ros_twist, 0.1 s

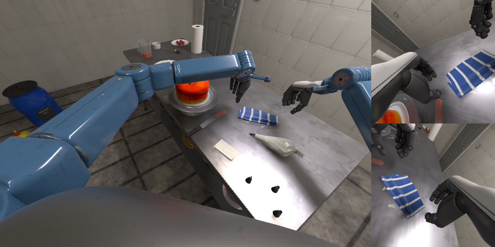R 850 -394 118, 0 0 -100, 94 33 0, 44, tips 22 34 177, 30 99 178, 6 100 178, -17 100 172, -39 102 155. L 875 -126 120, 0 0 -100, -97 23 0, 43, tips 21 -34 177, 30 -98 178, 6 -98 178, -18 -99 173, -39 -102 155. Camera 136 16 653, 65 16 -75, 23 -97 0

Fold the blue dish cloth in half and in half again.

right_twist: {linear: {x: 0.000, y: 0.000, z: 0.000}, angular: {x: 0.00, y: 0.00, z: 0.00}}
right_gripper: {position: 0.044}
right_thumb: {thumb_x: 0.000, thumb_y: 0.000, thumb_z: 0.000}
right_index: {index_x: 0.000, index_y: 0.000, index_z: 0.000}
right_middle: {middle_x: 0.000, middle_y: 0.000, middle_z: 0.000}
right_ring: {ring_x: 0.000, ring_y: 0.000, ring_z: 0.000}
right_little: {little_x: 0.000, little_y: 0.000, little_z: 0.000}
left_twist: {linear: {x: 0.002, y: -0.019, z: -0.046}, angular: {x: 0.09, y: -0.01, z: 0.48}}
left_gripper: {position: 0.026}
left_thumb: {thumb_x: 0.000, thumb_y: -0.032, thumb_z: 0.000}
left_index: {index_x: 0.000, index_y: 0.035, index_z: 0.000}
left_middle: {middle_x: 0.000, middle_y: 0.028, middle_z: 0.000}
left_ring: {ring_x: 0.000, ring_y: 0.041, ring_z: 0.000}
left_little: {little_x: -0.001, little_y: 0.037, little_z: 0.000}
